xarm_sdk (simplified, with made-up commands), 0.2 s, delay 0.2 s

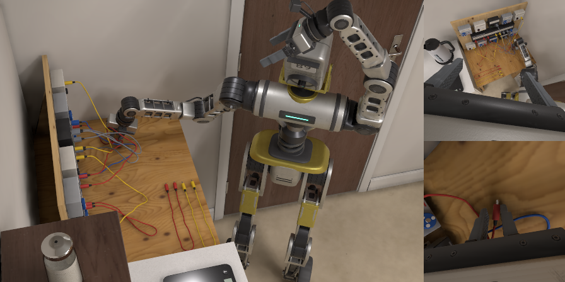R 48 -675 24, -4 -36 -93, -30 89 -33, 23. L 273 -103 735, 4 -75 -67, -99 6 -12, 110. Base. Camera 1516 1 1646, -69 -14 -71, -24 97 5
right.set_servo_cartesian([48.1, -675.1, 24.4, -160.4, -8.4, -164.1])
right.set_gripper_position(176)
left.set_servo_cartesian([273.0, -103.1, 734.7, -169.6, -47.4, -101.1])
left.set_gripper_position(850)
base.move(0.0, 0.0, 0.0)

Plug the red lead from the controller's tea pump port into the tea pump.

right.set_servo_cartesian([48.1, -675.1, 24.3, -160.4, -8.4, -164.1])
right.set_gripper_position(0)
